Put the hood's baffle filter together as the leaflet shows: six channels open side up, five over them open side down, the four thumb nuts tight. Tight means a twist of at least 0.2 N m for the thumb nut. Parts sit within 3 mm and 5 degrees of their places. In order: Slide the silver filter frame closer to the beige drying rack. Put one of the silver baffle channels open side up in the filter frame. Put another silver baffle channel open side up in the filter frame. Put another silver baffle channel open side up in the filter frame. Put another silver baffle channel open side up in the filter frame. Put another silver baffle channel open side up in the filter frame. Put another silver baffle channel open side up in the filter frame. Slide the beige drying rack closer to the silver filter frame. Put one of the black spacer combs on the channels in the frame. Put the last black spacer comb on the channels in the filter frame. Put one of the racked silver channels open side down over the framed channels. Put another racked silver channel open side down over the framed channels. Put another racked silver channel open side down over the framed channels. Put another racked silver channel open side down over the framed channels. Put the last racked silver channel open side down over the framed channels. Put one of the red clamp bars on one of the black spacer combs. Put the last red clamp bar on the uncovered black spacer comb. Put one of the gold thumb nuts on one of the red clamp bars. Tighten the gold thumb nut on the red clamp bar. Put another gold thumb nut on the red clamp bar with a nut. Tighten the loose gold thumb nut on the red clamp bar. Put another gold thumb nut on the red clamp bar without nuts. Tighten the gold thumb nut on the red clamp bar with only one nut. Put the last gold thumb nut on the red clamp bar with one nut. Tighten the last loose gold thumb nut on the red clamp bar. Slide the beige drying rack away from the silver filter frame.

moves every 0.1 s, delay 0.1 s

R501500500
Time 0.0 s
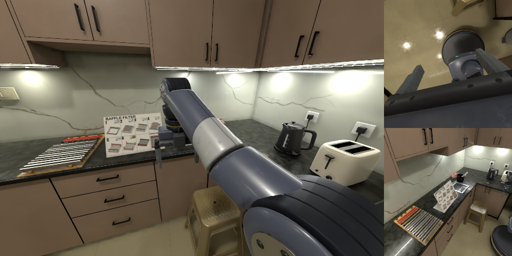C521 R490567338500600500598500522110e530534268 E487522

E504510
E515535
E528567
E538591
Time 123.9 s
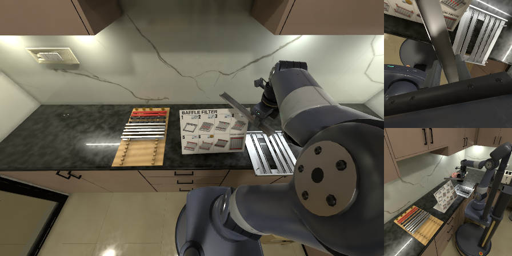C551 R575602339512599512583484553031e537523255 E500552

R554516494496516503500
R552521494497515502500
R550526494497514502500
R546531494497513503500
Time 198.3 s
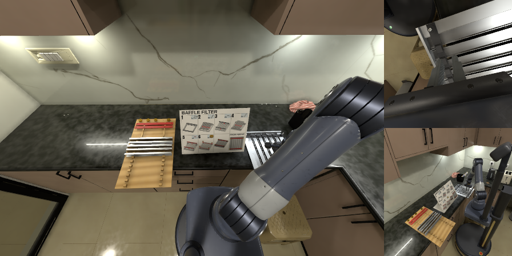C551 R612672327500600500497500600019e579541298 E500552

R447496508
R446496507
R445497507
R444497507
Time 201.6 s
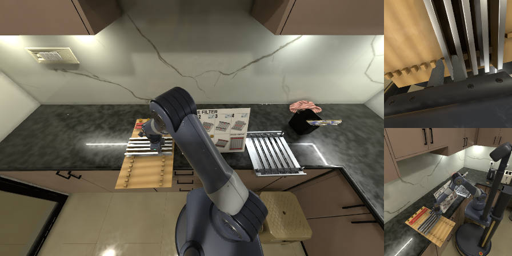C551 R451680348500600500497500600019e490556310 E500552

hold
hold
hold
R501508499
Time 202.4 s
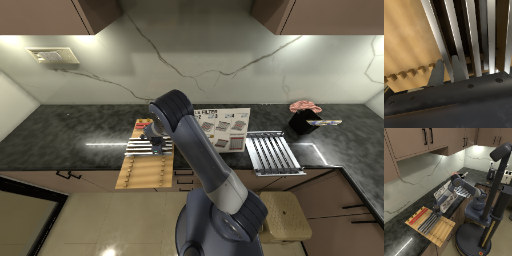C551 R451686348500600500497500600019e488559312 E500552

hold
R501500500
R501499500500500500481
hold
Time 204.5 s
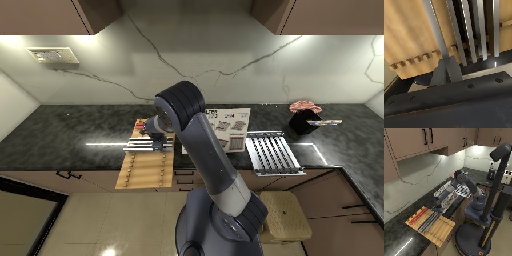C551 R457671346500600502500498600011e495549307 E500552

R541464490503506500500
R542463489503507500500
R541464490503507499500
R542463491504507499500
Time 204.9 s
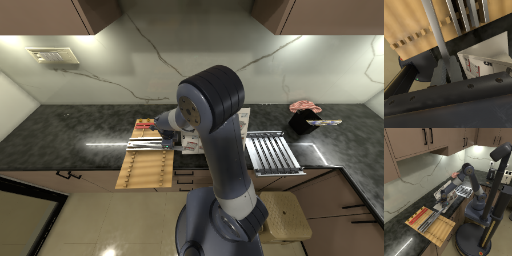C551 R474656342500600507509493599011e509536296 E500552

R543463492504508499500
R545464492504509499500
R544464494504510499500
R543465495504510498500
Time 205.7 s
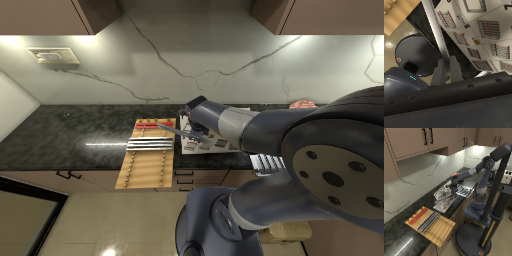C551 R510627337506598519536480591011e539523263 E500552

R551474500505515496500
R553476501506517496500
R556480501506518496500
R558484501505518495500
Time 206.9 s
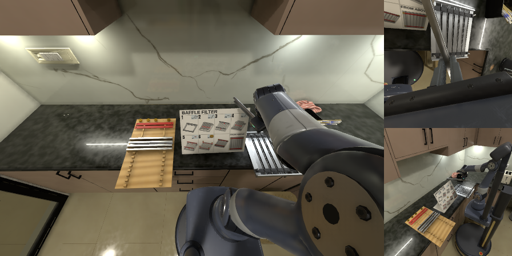C551 R585609336545587519580451533011e536524250 E500552

R556514501503516490500
R553520501503514490500
R548529501502512490500
R542536501501509490500
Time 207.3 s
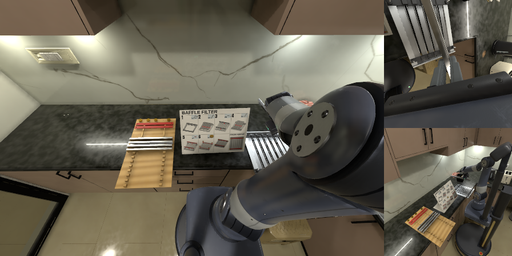C551 R608616336560579511578439513011e541523264 E500552

R539541502501507491500
R537543502501505493500
R535545500501503493500
R532546499501502494500
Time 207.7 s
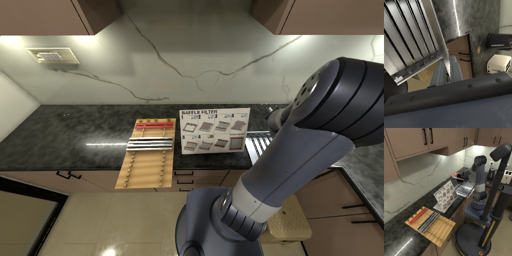C551 R625634336570571505571430505011e553527284 E500552

R531548498501502495500
R531548498500502495500
R530548497500501495500
R530547497501500495500
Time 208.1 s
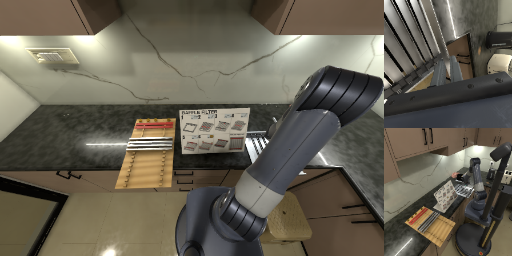C551 R638655335575566503566425503011e569538302 E500552

R529545495501500496500
R527541494500500496500
R520530496500500497500
R512520498
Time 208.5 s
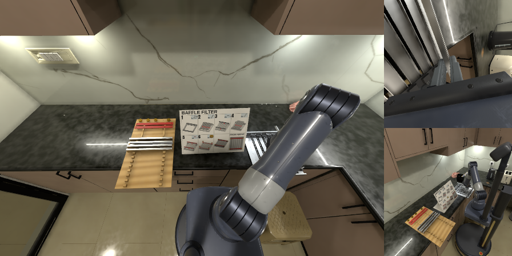C551 R649671333579562502561421502011e586555313 E500552

R506510499501500499500
hold
hold
hold
hold
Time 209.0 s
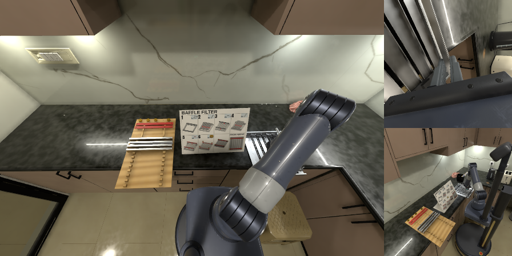C551 R653677333580560503560420502011e590560314 E500552

R498500500
hold
hold
hold
R500505499500500498500
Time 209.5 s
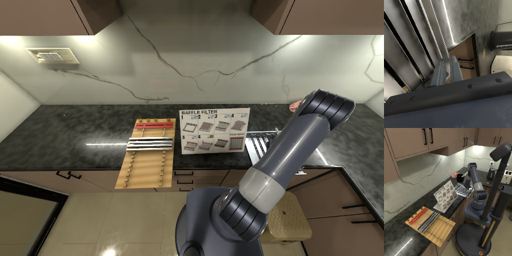C551 R652677333580560503560420502011e590560315 E500552

R500510499500500496500
R500513500500500495500
R500514500501500496500
R500513500
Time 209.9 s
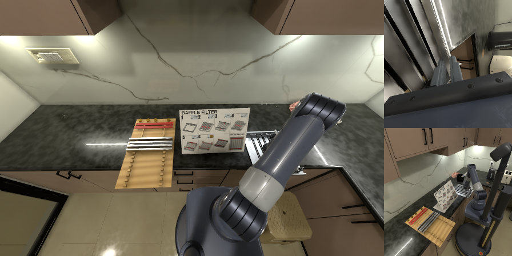C551 R652681333582557503556418502011e591565318 E500552

R499510500500500499500
R499505499
hold
hold
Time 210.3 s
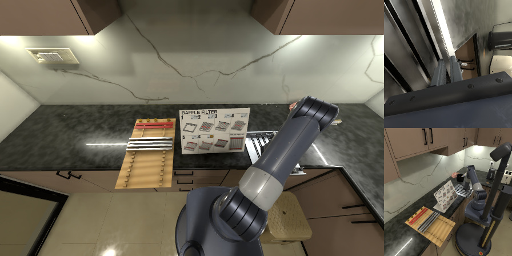C551 R652685333584554503554416502011e593570320 E500552

hold
R499500499500500501515
R499500499500500501510
R500500500500500500500
hold
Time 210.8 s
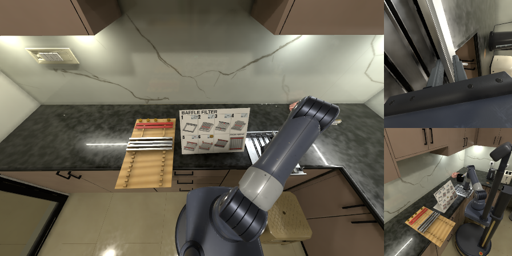C551 R652685333583555503555417502021e593570320 E500552

R498501500
R495503499
R492502499
R491500499500500501500
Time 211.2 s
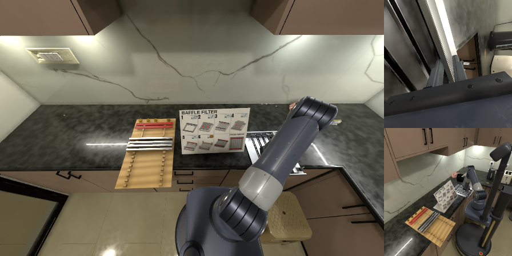C551 R651686333583555503555416502021e593571321 E500552

R492494498499501504500
R494488496498502509500
R496482495497503512500
R497480494497503514500
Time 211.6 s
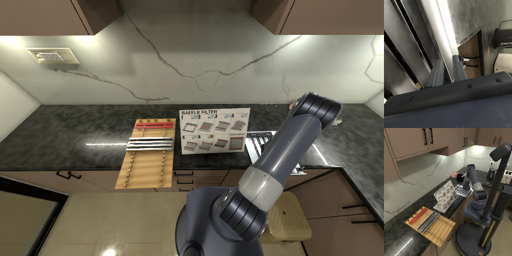C551 R648683332578562500562422503021e591566319 E500552

R497482496498502512500
R497487497499501508500
R498493499499501505500
R499497499
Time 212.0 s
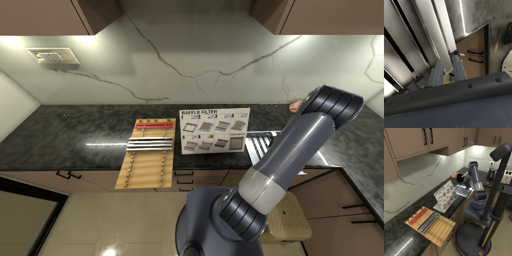C551 R647677330568573496574432503021e587555312 E500552

hold
hold
hold
R489498501500498501503
R476497502501495503500
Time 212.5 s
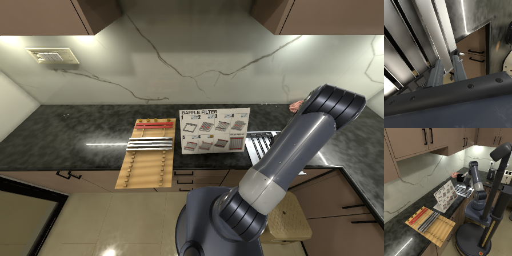C551 R647676330567574495574433503021e586554311 E500552

R461495503501493505500
R450494504500491506495
R446493505499489506500
R446494504499489507500
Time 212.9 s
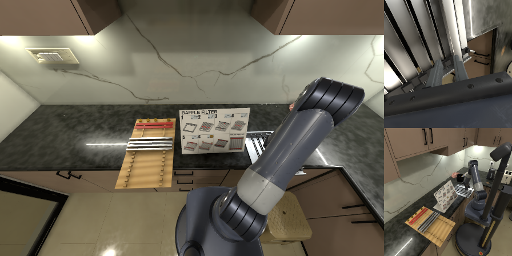C551 R631674332562578502578438510022e578548310 E500552

R446496503500489507500
R445497503499489507500
R444497504499489507500
R444497504499488506500
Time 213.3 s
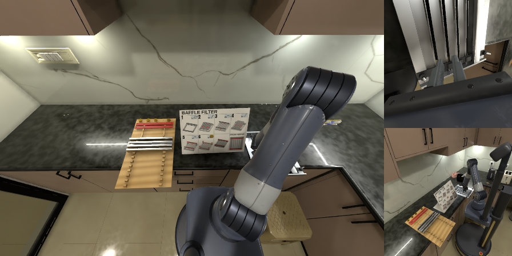C551 R608672334553584511581446524019e566541309 E500552

R445498503498488506500
R445498504497487507500
R445498505497487507500
R446498505498487506500
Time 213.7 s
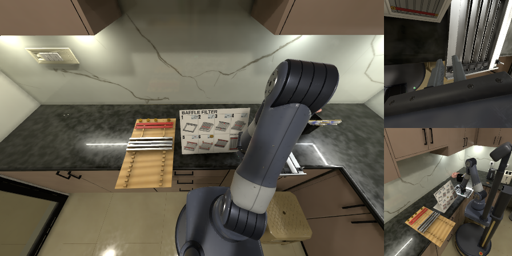C551 R583671335543589517579454541019e553537307 E500552

R445499505498487506500
R445500505497487506500
R444499505496486506500
R444498504496485505500
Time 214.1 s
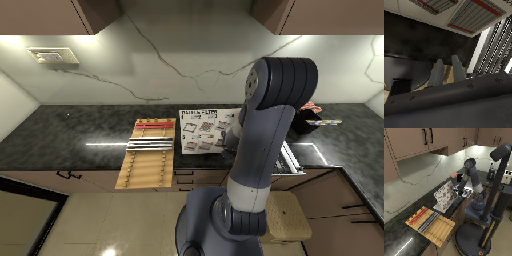C551 R562670337533592521574461555019e540534305 E500552

R445499504496485505500
R444499505496485505500
R445498505496485505500
R445498505496485505500
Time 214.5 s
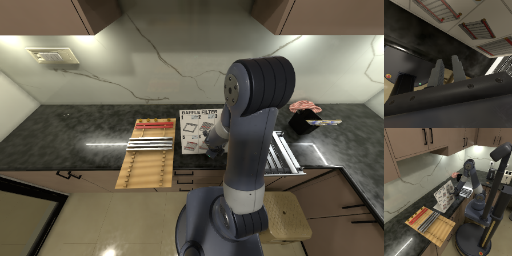C551 R535670339521596521560471574019e529533302 E500552

R444498505495484504500
R445498504495484504500
R445499504495485504500
R447501504495486503500
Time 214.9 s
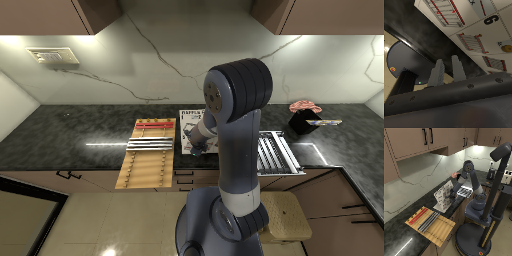C551 R511669341511598518543479588019e520534300 E500552

R447501505495486503500
R446502506495486503500
R447505508495487502500
R447508510495488502500
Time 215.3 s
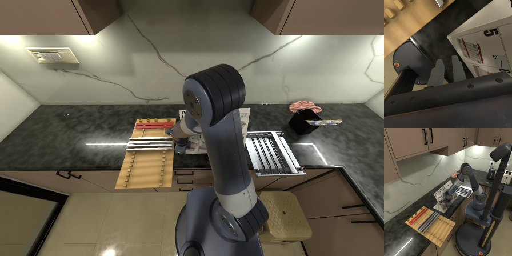C551 R487669343505599512524487596019e510538302 E500552

R448511513495488502500
R450513516495489502500
R455514517495491501500
R461515515496492501500
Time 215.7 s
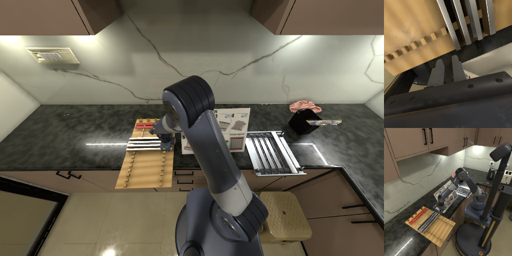C551 R464674349501600505507495600019e498548308 E500552

R472512512497494501500
R483507508498496501500
R492503504
hold
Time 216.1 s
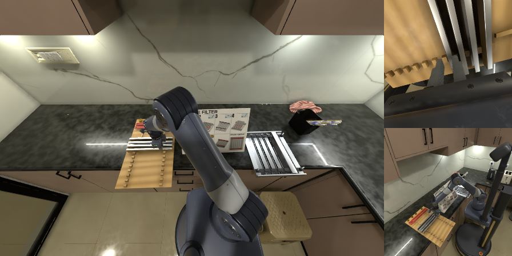C551 R452679354501600500498500600019e490558313 E500552

hold
hold
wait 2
R502499499
hold
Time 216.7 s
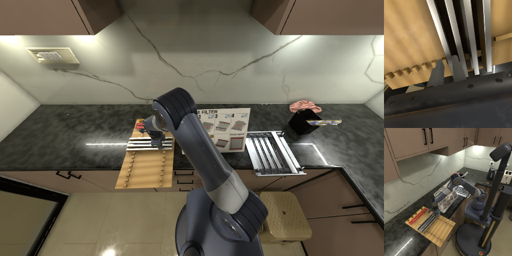C551 R451680355500600500497500600019e490558314 E500552

R502499500
hold
hold
R501499499
R501504499
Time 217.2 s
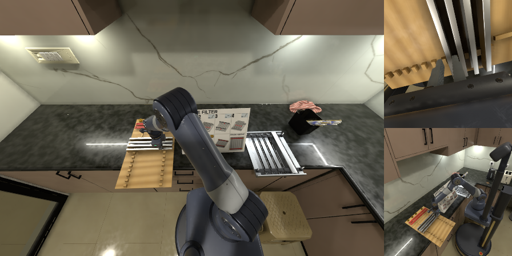C551 R451680355500600500497500600019e490558314 E500552

R502512500
R503517500
R502516500
R501511499
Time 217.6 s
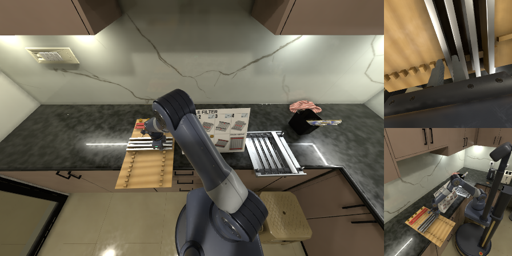C551 R452684355500600500497500600019e489561315 E500552

hold
hold
R501499499500499500481
hold
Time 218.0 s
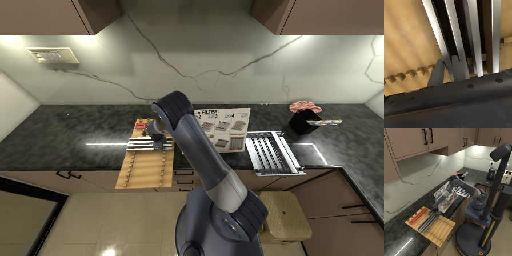C551 R452687355500600500497500600019e488563316 E500552

hold
R501499500
R501498500
R501493500
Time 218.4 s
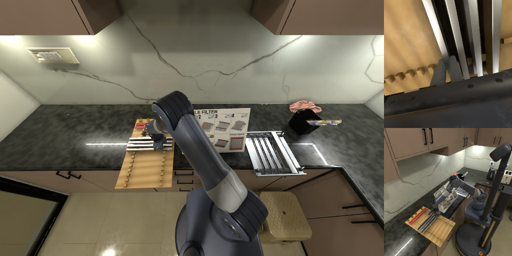C551 R452687355500600500496500600011e488563316 E500552

R501486500
R500479499
R500475499501500501500
R500479499
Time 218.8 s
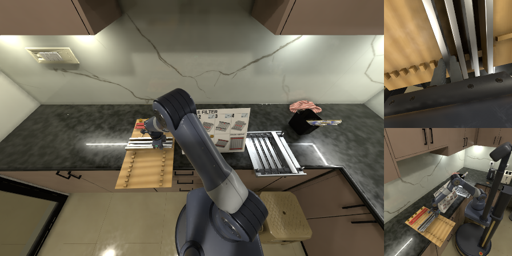C551 R452681355500600500496500600011e490560314 E500552

R501487500
R500493500
hold
hold
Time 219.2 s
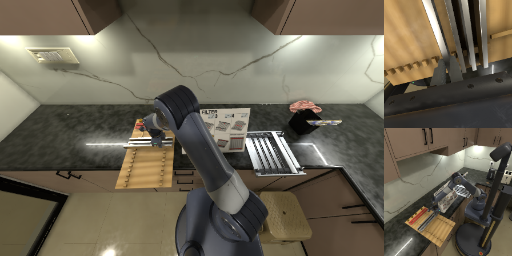C551 R451676355500600500496500600011e492556312 E500552

hold
R507493492
R514485484499501500500
R522476475
R529471470498502500500
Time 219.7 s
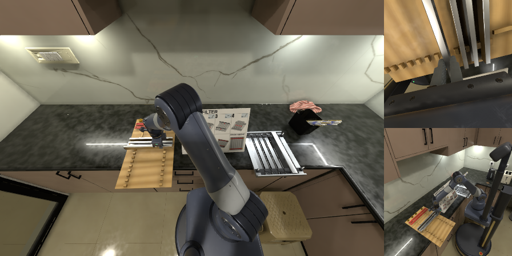C551 R454673352500600500497500600011e494552310 E500552

R535471470497504500500
R541474473497505500500
R544478477496506500500
R548479480495508500500
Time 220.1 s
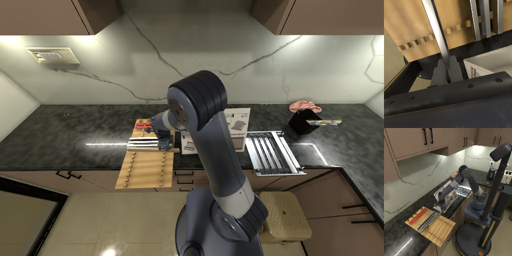C551 R468661340500600497502503600011e506539300 E500552

R550483484494510500500
R551486486494511501500
R552489487494512501500
R552491487494513501500
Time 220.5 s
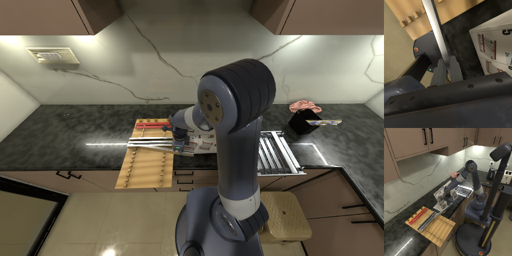C551 R490654332498599489516511598011e520531293 E500552

R552493487493514501500
R551495488493514502500
R551495487493514502500
R552495486493515503500
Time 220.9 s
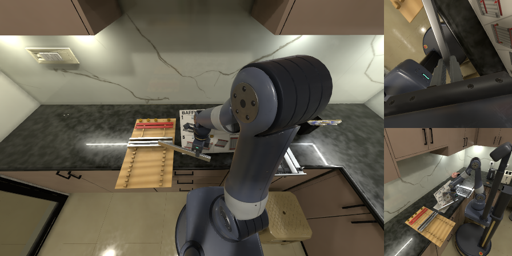C551 R512651327492598481535521591011e532527288 E500552

R551496485493516503500
R551496484493516503500
R550494484493516504500
R549493484493516505500
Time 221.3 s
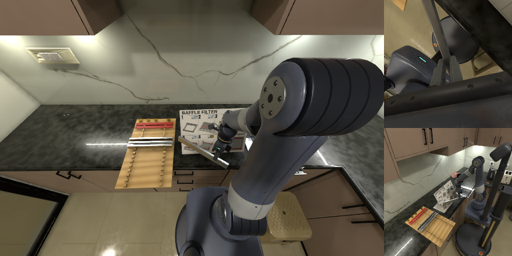C551 R534649320481595474554533578011e541526285 E500552

R550494483493516505500
R550494482494516505500
R550493482494516506500
R550493482494516506500
